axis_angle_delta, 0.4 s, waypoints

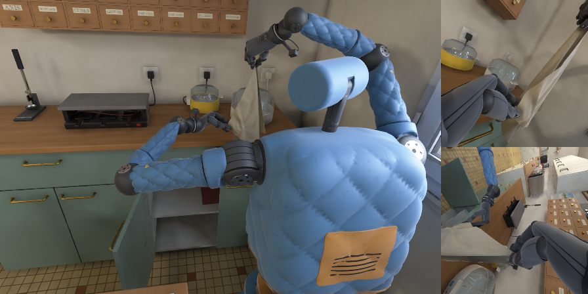R 488 116 1248, 65 -16 -74, 16 98 -8, 0, tips 16 39 125, 24 52 126, 6 49 126, -13 48 121. L 485 199 996, -21 -92 -34, -95 27 -15, 0, tips 14 -39 125, 24 -49 124, 6 -51 126, -13 -48 121. Camera -451 408 1462, 84 -16 -51, -16 -99 5

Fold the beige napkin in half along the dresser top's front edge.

right position: 0.1 1.2 -0.2; rotation: 0.63 0.36 -0.69 16.4; thumb: 0.2 1.7 -0.6; index: -0.1 -1.2 -0.4; middle: 0.0 -0.6 -0.3; ring: 0.0 0.1 0.0
left position: 0.0 7.2 4.0; rotation: 0.89 -0.35 0.29 16.5; gripper: 0.0; thumb: 0.4 -1.8 -0.6; index: -0.1 0.9 -0.3; middle: 0.0 0.7 -0.4; ring: 0.0 -0.1 0.0
